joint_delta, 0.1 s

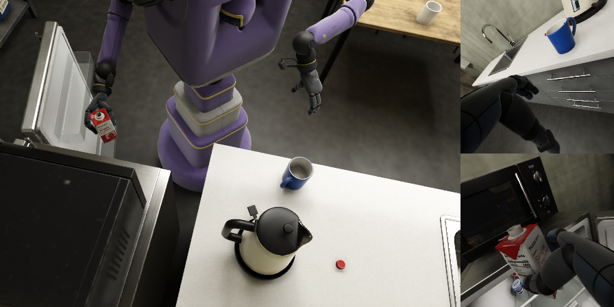R joints -53 -8 39 104 -8 15 110, 98 -509 877, 90 1 -43, 1 -100 0, 49, tips 17 12 106, 26 77 107, 7 77 107. L joints 69 34 -92 119 28 -85 89, 429 101 987, 0 0 -100, -100 0 0, 83, tips 17 11 104, 26 -92 107, 7 -92 107. Torso joints 453. Camera 812 -587 1919, -33 33 -88, 57 82 10

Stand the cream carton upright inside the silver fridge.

R500505495496530506475485t503527494i500480497m500489499 L473501531508483482482500 T476
